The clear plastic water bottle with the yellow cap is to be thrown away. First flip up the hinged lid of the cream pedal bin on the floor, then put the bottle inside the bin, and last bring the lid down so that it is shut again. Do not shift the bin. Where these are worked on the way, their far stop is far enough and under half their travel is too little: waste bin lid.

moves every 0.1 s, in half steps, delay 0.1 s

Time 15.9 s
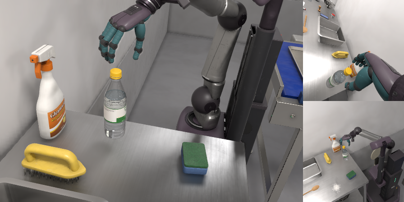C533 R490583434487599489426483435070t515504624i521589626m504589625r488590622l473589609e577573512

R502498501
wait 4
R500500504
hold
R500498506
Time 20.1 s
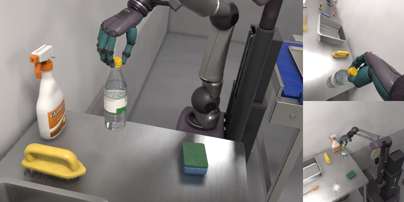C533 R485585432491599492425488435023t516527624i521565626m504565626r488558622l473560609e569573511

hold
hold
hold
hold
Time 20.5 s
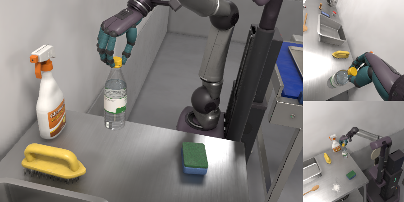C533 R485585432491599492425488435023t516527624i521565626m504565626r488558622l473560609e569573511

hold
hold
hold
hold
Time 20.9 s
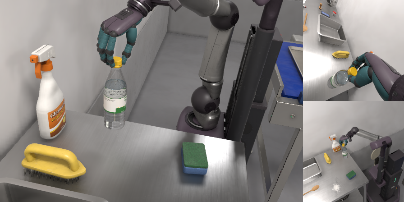C533 R485585432491599492425488435023t516527624i521565626m504565626r488558622l473560609e569573511

hold
hold
hold
hold
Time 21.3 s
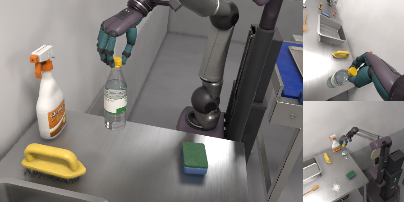C533 R485585432491599492425488435023t516527624i521565626m504565626r488558622l473560609e569573511

hold
hold
hold
hold
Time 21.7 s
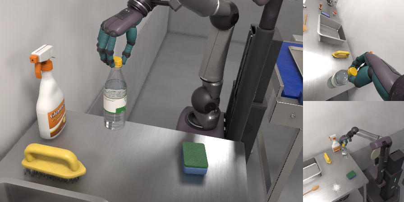C533 R485585432491599492425488435023t516527624i521565626m504565626r488558622l473560609e569573511

hold
hold
Rt501529489m501488495
hold
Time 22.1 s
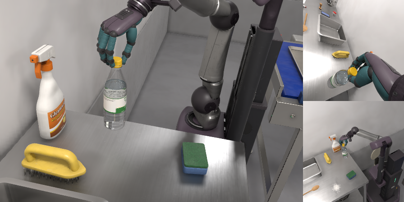C533 R485585432491599492425488435023t515527624i521565626m504565626r488558622l473560609e569573511

R500496506
R488492526500506500500
R473488550500514500500
R457484582500524500500
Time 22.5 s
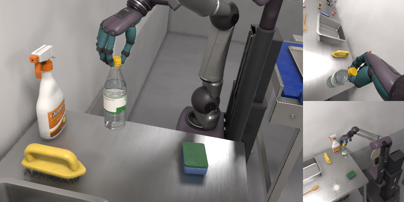C533 R483585435491599493423488437023t514527624i521565626m504565626r488558622l473560609e570573511

R446484604500532500500
R441488619500536500500
R443492626500538500500
R446498634500536500500
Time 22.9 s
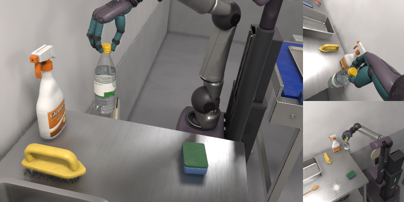C533 R472583456490599494411488456023t514527624i521565626m504565626r488558622l473560609e572573511

R451502638502536501500
R457508640502536501500
R464514638502536501500
R469522640500536500500t504530489
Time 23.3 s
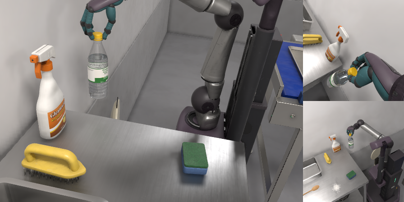C533 R465585477489599497405489473023t514527624i521565626m504566626r488558622l473560609e574573511

R474530640500534500500
R478538639500534500500
R485546637502532501500
R494554636502532501500
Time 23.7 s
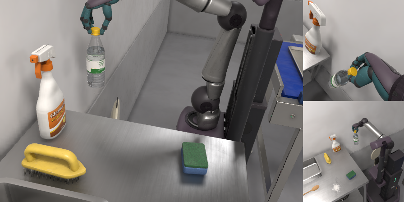C533 R461591500489599499401489492023t515527624i521565626m504565626r488558622l473560609e577573510

R501562635502530501500
R510568629500530500500
R514572623500530500500
R521576617500530500500
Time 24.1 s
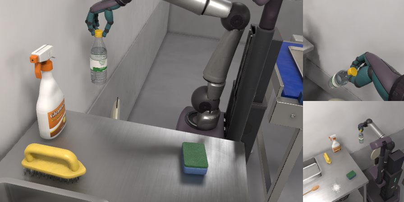C533 R461603523489599501401489510023t515527624i521565626m504565626r488558622l473560609e580573509

R526578614502530501500
R532584614500530500500
R537590614500528500500
R541592609500528500500
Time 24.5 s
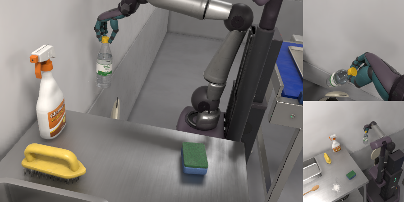C533 R466618542489599503404489527023t515527624i521565626m504565626r488558622l473560609e582574507

R543592601502528501500
R545590596502530501500
R547592592500530500500
R551596587500530500500
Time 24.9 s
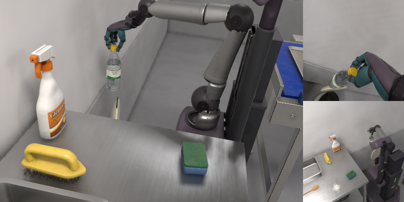C533 R473634559490599504410489543023t515527624i521565626m504565626r488558622l473560609e581574506

R554600584501530498500
R556602578501532498500
R559604575501532498500
R561604572500532500500
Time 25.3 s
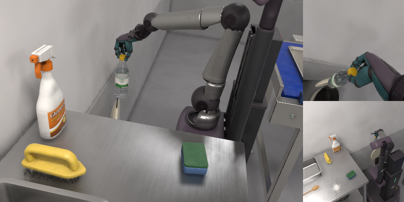C533 R482652573491599506419490558023t515527624i521565626m504565626r488558622l473560609e577573507

R563606570502530501500
R564608564502530501500
R564612558502530501500
R558618551500528500500
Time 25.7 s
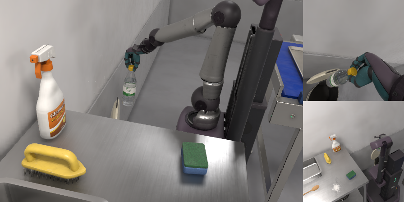C533 R492671584492599508431489572023t515527624i521565626m504565626r488558622l473560609e569573511

R553624547500526500500
R549630542500522500500
R544634536500518500500
R539636527
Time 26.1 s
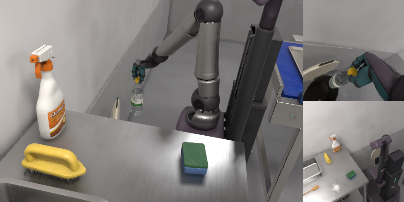C533 R500693592494599508442489581023t515527624i521565626m504565626r488558622l473560609e555575524

R531638520
R520640514500500500500
R510642508500496500500
R505642504500494500500
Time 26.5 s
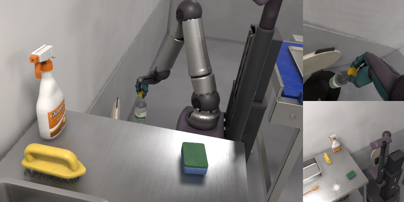C533 R504720595494600508442490581023t515527624i521565626m504565626r488558622l473560609e540586546

R502640501502494501500
R503636499
R501628496
R503610497
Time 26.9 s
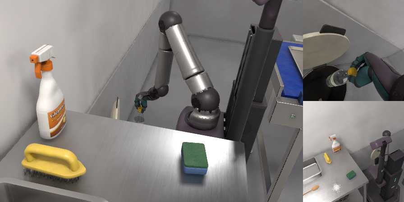C533 R504741595494599508441490580023t515527624i521565626m504565626r488558622l473560609e526606564

R505586498500500500500
R504552500
hold
hold
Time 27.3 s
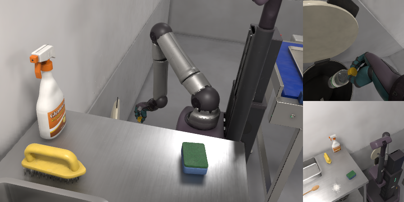C533 R505753595494599508440490580023t515527624i521565626m504565626r488558622l473560609e521617570

hold
R500496500
hold
hold
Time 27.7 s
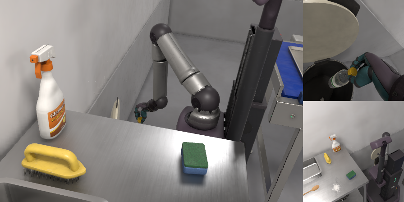C533 R505753595494599508441490580023t515527624i521565626m504565626r488558622l473560609e521618570

R499496497
hold
hold
hold
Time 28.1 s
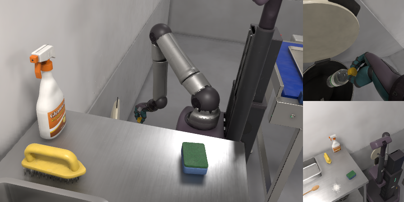C533 R504753595494599508440490580023t515527624i521565626m504565626r488558622l473560609e521618570

hold
hold
hold
hold
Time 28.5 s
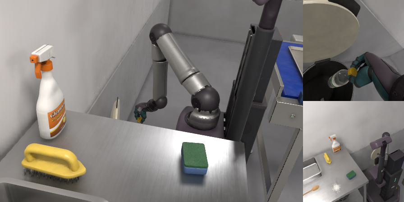C533 R504753595494599508440490580023t515527624i521565626m504565626r488558622l473560609e521618570

hold
hold
hold
hold
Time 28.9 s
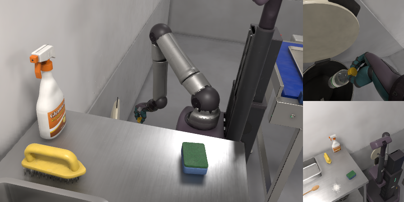C533 R504753595494599508441490580023t515527624i521565626m504565626r488558622l473560609e521618570

hold
hold
hold
hold
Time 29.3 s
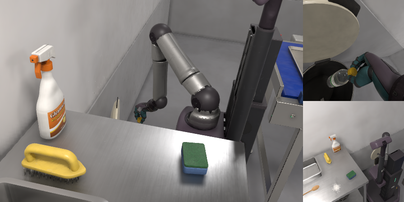C533 R504753595494599508440490580023t515527624i521565626m504565626r488558622l473560609e521618570

hold
hold
hold
hold
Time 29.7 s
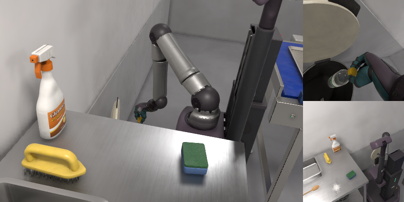C533 R504753595494599508440490580023t515527624i521565626m504565626r488558622l473560609e521618570

hold
hold
Rt502529489m500487494
hold
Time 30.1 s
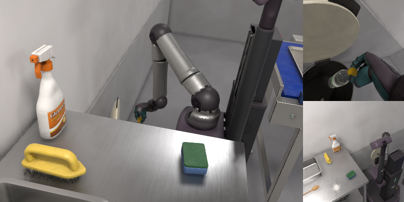C533 R504753595494599508441490580023t515527624i521564626m503565625r488558622l473560609e521618570

hold
hold
hold
R503518499
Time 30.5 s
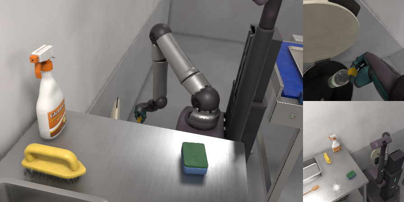C533 R504753595494599508440490580023t515527624i521564626m503565625r488558622l473560609e521618570

R503542499
R501576498
R496596499
R496610499
